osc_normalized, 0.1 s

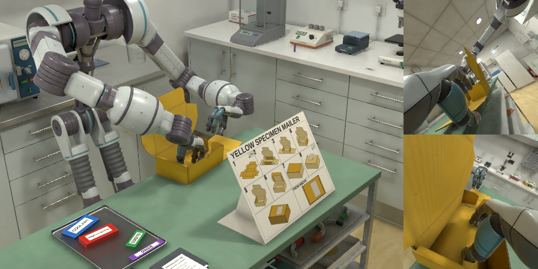R 616 -26 905, -18 1 -98, -13 99 4, 71, tips 21 12 153, 30 103 155, 6 103 154. L 523 221 923, 18 -76 -62, -14 60 -79, 66, tips 21 -15 153, 30 -101 155, 6 -101 154. Base. Camera 1962 -1328 1905, -63 65 -42, 72 69 -2

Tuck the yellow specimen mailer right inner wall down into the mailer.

[0.000, 0.000, 0.000, 0.000, 0.000, 0.000, -0.24, 0.000, 0.000, 0.000, 0.000, 0.000, 0.000, 0.000, 0.000, 0.000, 0.001, -0.005, 0.040, 0.000, 0.000, 0.000, -0.11, 0.000, 0.000, 0.000, 0.000, 0.000, 0.000, 0.000, 0.000, 0.000, 0.000, 0.000, 0.000]
